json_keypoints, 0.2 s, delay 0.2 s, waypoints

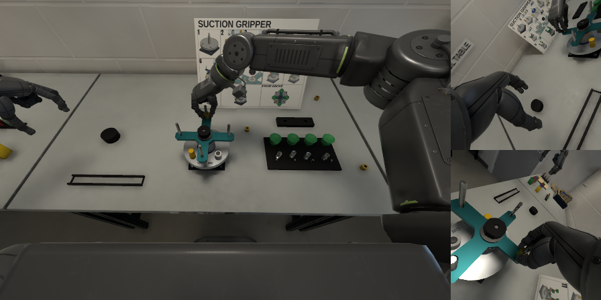R 487 61 128, 0 -1 -100, -1 100 -1, 11, tips 14 26 105, 21 49 106, 5 50 105, -9 35 48, -18 35 44. L 381 400 222, 0 0 -100, -91 42 0, 64, tips 12 -1 105, 20 -78 105, 5 -78 105, -9 -34 56, -18 -33 50. Base. Head 0 57. Camera 123 2 493, 54 0 -84, 0 -100 0
{"right": {"points": [487.3, 61.8, 248.4, 487.5, 45.3, 128.6, 487.3, 75.9, 128.3], "thumb": [13.9, 26.1, 105.1], "index": [20.6, 48.8, 105.6], "middle": [4.6, 50.0, 105.3], "ring": [-8.6, 35.3, 48.1], "little": [-18.2, 34.7, 43.9]}, "left": {"points": [380.7, 400.0, 341.8, 342.5, 417.6, 221.8, 418.7, 382.2, 221.8], "thumb": [12.4, -1.2, 104.6], "index": [19.5, -77.9, 105.3], "middle": [4.9, -77.8, 105.4], "ring": [-8.6, -34.1, 55.5], "little": [-18.0, -32.6, 49.9]}, "base": [0.0, 0.0, 0.000], "head": [0.001, 0.999]}

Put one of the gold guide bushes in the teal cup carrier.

{"right": {"points": [487.5, 61.8, 240.0, 487.7, 50.6, 120.2, 487.5, 70.6, 119.9], "thumb": [13.5, 36.1, 102.2], "index": [19.3, 44.3, 104.6], "middle": [5.3, 45.5, 103.8], "ring": [-8.9, 34.6, 48.7], "little": [-17.9, 34.8, 44.0]}, "left": {"points": [381.2, 400.1, 341.4, 342.6, 417.9, 221.5, 419.3, 382.3, 221.4], "thumb": [12.4, -0.8, 104.6], "index": [19.5, -78.3, 105.3], "middle": [4.9, -77.6, 105.4], "ring": [-8.6, -34.1, 55.6], "little": [-17.8, -32.5, 49.9]}, "base": [-0.1, 0.3, 0.000], "head": [-0.007, 0.996]}
